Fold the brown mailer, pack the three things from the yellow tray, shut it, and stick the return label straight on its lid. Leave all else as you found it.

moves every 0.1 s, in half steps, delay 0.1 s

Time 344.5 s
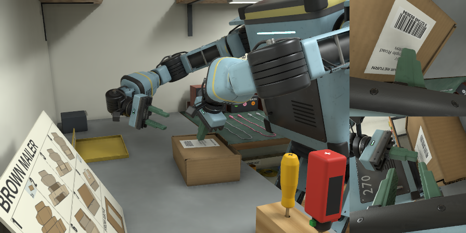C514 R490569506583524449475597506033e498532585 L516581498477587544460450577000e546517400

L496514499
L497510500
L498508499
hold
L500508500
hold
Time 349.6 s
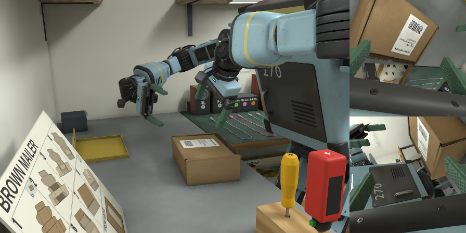C514 R487563525564525428484597518110e509525610 L521553472475585546459447574110e566499376

hold
hold
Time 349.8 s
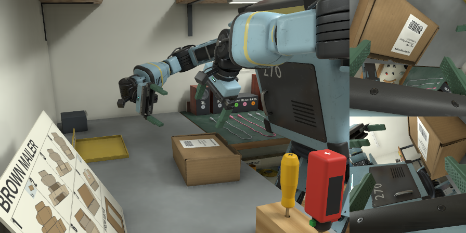C514 R487563525564525428484597518110e509525610 L521553472475585546459447574110e566499376

done
